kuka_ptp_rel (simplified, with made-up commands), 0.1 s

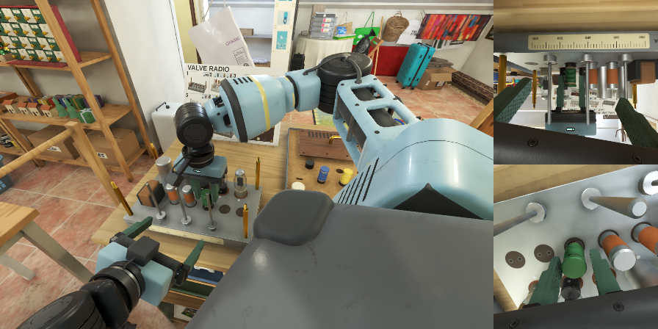R joints -48 120 67 115 94 -79 119, 454 -308 921, 0 0 -100, 92 39 0, 37. L joints 106 14 -99 116 -157 39 -129, 411 -170 955, 33 -83 -45, 94 26 20, 110. Torso joints 415. Base. Head -55 40. Camera 158 -70 1331, 44 -63 -64, -82 -57 0

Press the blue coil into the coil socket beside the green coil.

R: PTP_REL {A1 2.73, A2 -0.59, A3 1.47, A4 0.66, A5 1.82, A6 -2.53, A7 -0.03}
L: PTP_REL {A1 2.00, A2 0.00, A3 0.61, A4 0.96, A5 1.27, A6 0.86, A7 0.05}
SET_torso({t1 -8.9})
